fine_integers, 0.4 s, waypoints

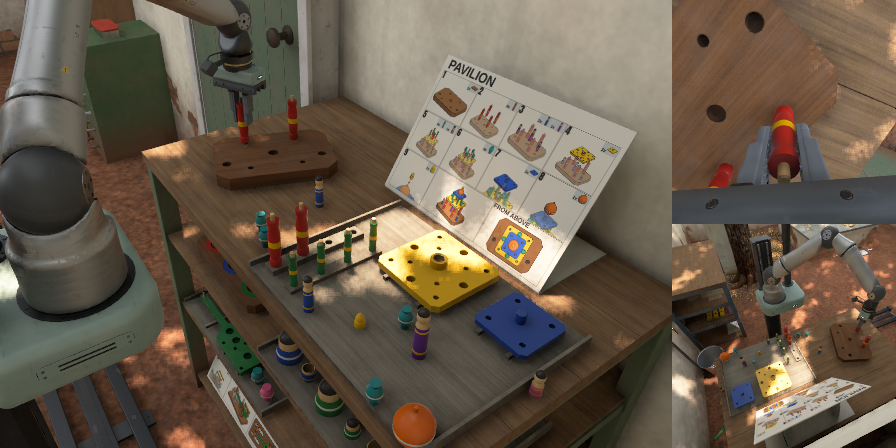R 499 374 958, 0 0 -100, -46 89 0, 21. Base. Camera -2 -743 1533, 46 67 -59, 83 -56 0
49894,37376,95835,7515,-30499,-16,2093,0,0,0

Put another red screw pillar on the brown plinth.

49904,37425,95825,7515,-30499,-16,3293,-3,26,0
